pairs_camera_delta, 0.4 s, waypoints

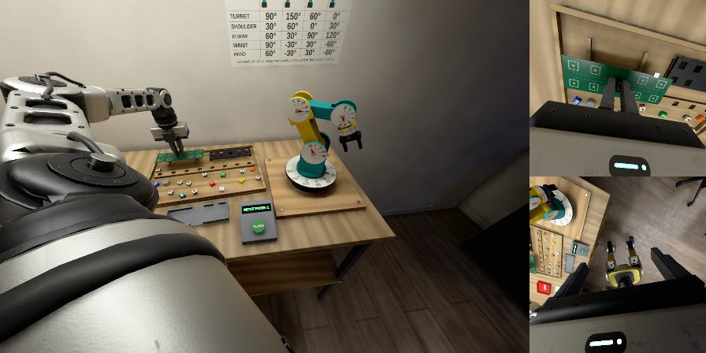R 284 -138 69, 0 73 68, 71 48 -52, 110. L -336 -92 696, -1 73 69, 98 -13 15, 11. Base. Head 45 43. Camera 482, 0 -73 -68

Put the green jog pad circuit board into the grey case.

R: position x=+0 y=+0 z=+0 rotation rx=+0.1 ry=+0.0 rz=+0.0 | L: position x=+63 y=+85 z=-94 rotation rx=-0.3 ry=+0.2 rz=-0.3 grip=-4 | base forward=+0 left=+0 turn_left=+0.0
